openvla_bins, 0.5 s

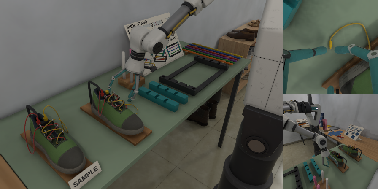R -65 14 1042, -22 82 53, -53 35 -77, 67, tips 0 -15 199, 14 8 200, -77 44 198. Camera 1419, 1 -84 -54

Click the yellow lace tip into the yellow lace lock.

127 139 136 125 124 127 118 128 128 128 128 128 128 115 136 122
